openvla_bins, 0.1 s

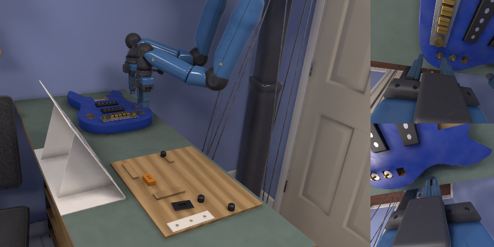R -257 -176 1729, -8 91 40, -51 -38 77, 4. L -183 -91 1549, -8 91 40, -50 -38 77, 47. Base. Camera 652, 7 -92 -40

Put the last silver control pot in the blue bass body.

132 134 115 128 128 128 1 134 134 116 128 128 128 126 128 128 128
